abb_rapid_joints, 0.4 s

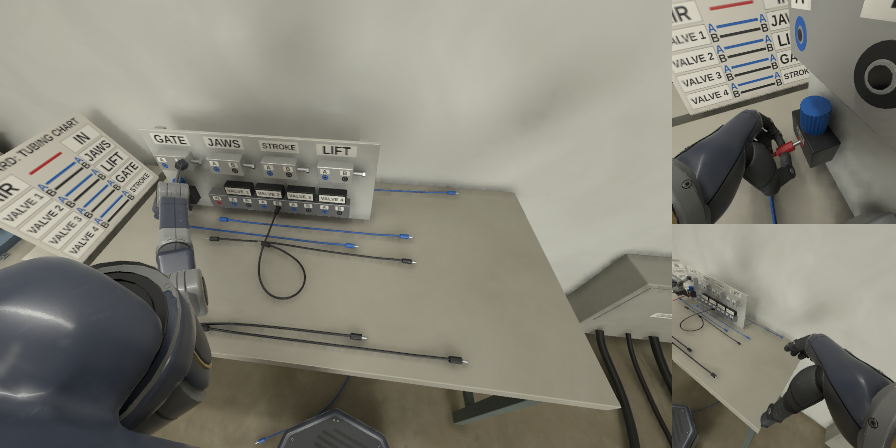R joints 84 85 -42 59 118 -111 -34, 377 -482 1271, 1 45 -90, 82 51 26, 96, tips 15 -12 123, 21 106 124, 4 106 125, -13 107 122, -28 104 102. L joints 59 48 -15 40 -14 -47 79, 455 763 891, 46 15 -88, 31 -95 0, 3, tips 19 -34 106, 18 -58 107, 6 -45 63, -10 -44 55, -23 -43 51. Torso joints 654. Base. Head 25 48. Camera 104 33 1513, 61 28 -74, 42 -91 0
T_ROB_R: MoveAbsJ [84.4,85.4,-41.9,59.0,118.4,-110.7,-33.7], vmax, fine, tool0;
T_ROB_R: g_MoveTo 96.0;
T_ROB_R: Set_thumb [15.0,-12.0,123.1];
T_ROB_R: Set_index [21.1,105.7,124.2];
T_ROB_R: Set_middle [4.0,106.2,125.3];
T_ROB_R: Set_ring [-12.5,106.7,121.6];
T_ROB_R: Set_little [-28.1,104.4,102.2];
T_ROB_L: MoveAbsJ [59.0,48.2,-14.7,40.0,-14.3,-47.5,79.0], vmax, fine, tool0;
T_ROB_L: g_MoveTo 2.5;
T_ROB_L: Set_thumb [18.7,-34.0,105.9];
T_ROB_L: Set_index [18.4,-57.8,107.0];
T_ROB_L: Set_middle [6.5,-45.4,62.6];
T_ROB_L: Set_ring [-9.9,-43.9,55.1];
T_ROB_L: Set_little [-22.6,-42.5,50.7];
Set_torso [653.5];
Set_base [0.0,0.0,0.0];
Set_head [25.0,48.0];

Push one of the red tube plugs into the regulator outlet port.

T_ROB_R: MoveAbsJ [84.3,85.4,-42.0,58.8,118.3,-110.7,-33.7], vmax, fine, tool0;
T_ROB_R: Set_thumb [14.9,-11.9,123.1];
T_ROB_R: Set_index [21.1,105.6,124.2];
T_ROB_R: Set_middle [3.9,106.2,125.3];
T_ROB_R: Set_ring [-12.6,106.7,121.6];
T_ROB_L: MoveAbsJ [58.5,49.3,-14.6,39.4,-14.3,-48.0,79.2], vmax, fine, tool0;
T_ROB_L: g_MoveTo 0.0;
T_ROB_L: Set_thumb [19.9,-47.1,98.8];
T_ROB_L: Set_index [20.4,-45.8,100.0];
T_ROB_L: Set_middle [6.5,-45.4,62.7];
T_ROB_L: Set_ring [-9.9,-42.9,56.0];
T_ROB_L: Set_little [-21.5,-41.5,50.7];
